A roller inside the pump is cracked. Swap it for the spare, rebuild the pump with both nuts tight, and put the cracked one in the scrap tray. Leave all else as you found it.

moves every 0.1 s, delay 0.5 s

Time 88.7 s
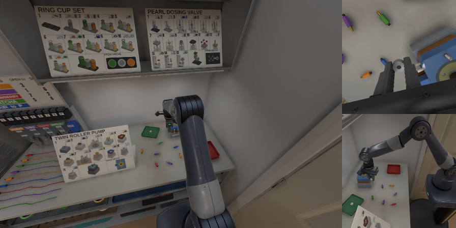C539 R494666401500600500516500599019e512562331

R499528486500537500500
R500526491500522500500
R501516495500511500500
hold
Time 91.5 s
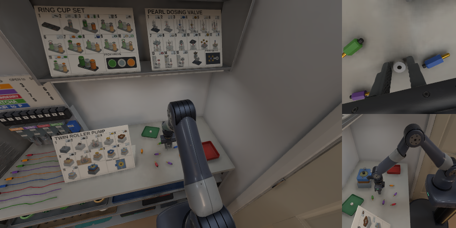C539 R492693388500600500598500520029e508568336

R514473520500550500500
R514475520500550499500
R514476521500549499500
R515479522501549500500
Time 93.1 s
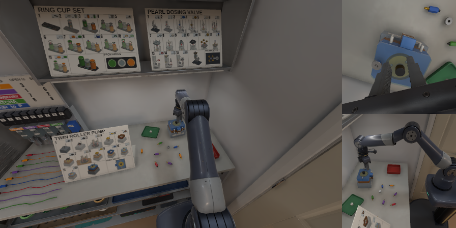C539 R516656425500600500424499435029e524577345

R500498498500500500500
hold
R500500499
hold
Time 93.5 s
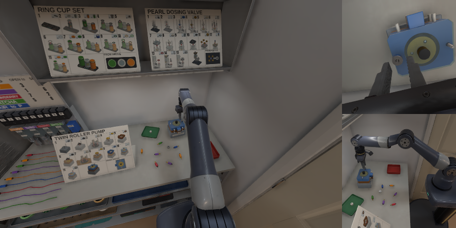C539 R521660432500600500404500471029e525585349

hold
R500504500
R501511500
R501514499
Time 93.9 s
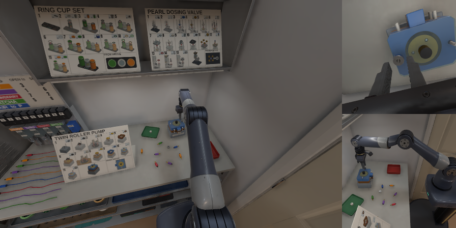C539 R521660432500600500404500471029e525585349

R501513499
R500508499
hold
hold
R501499499501500500483
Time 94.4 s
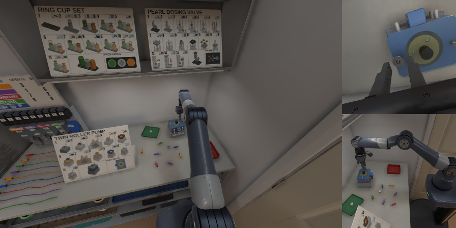C539 R521663433500600500404500471029e525587350

hold
hold
hold
R500499499500499500500
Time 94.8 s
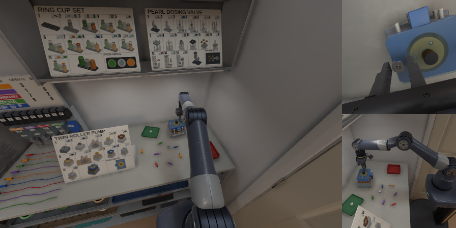C539 R521666433500600500404500471029e525588350

R500499499500480500500
R500499499500456500490
R500499499499445500500
R500499499499443500500
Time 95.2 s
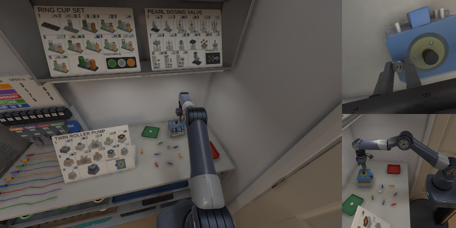C539 R521666433500600500404500471020e525587350

R500499499500441500500
R500499499500441501500
R501499500499442501500
R501499500499442501500
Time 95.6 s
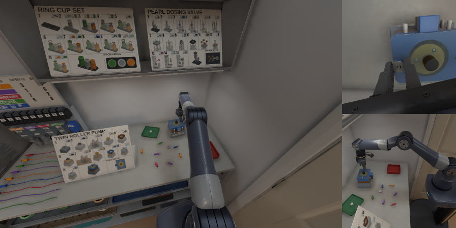C539 R521666433500600500425500433020e525587350

R501499500500442501500
R501499500500442500500
R500499500500443500500
R500499501500442501500
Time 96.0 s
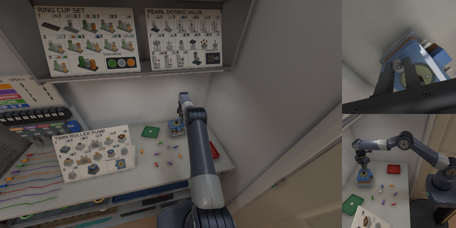C539 R521666433500600500505500400020e525587350

R500499501500442501500
R500499501500441500500
R500499501500442500500
R500499501500441501500
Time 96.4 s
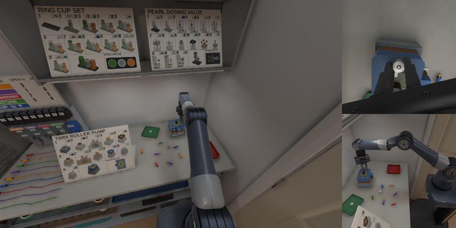C539 R521666432500600500581500441020e525587350

R499499501500441501500
R499499501500441501500
R499499501500442501500
R499499500500441501500
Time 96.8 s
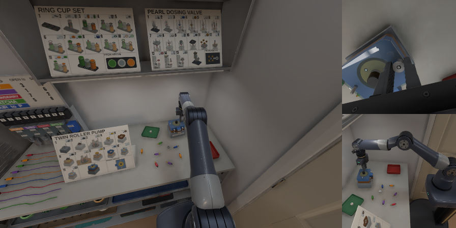C539 R521666432500600500597500525020e525587350

R499499500500441501500
R499499500499441501500
R499499500499442501500
R499499500499442501500
